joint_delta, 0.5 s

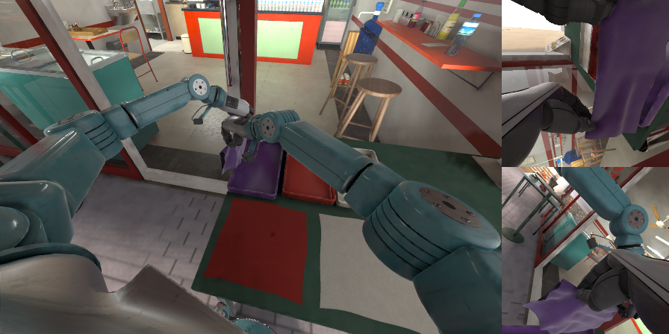R joints 84 -23 -82 42 84 -31 -20, 516 308 168, 17 34 -92, 22 90 37, 0, tips 16 45 122, 18 57 125, 5 55 123. L joints 72 54 -61 73 94 -41 -83, 679 357 168, 68 19 -71, -27 96 0, 0, tips 15 -47 124, 20 -61 125, 4 -55 126. Torso joints 299. Base. Head 28 46. Camera 142 38 536, 61 33 -72, 47 -88 0

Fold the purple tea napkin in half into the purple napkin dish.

R495552448553534533491500t503525487i502480491m500494497 L487468483493466533526501t504468483i500520492m501511494 B500500500
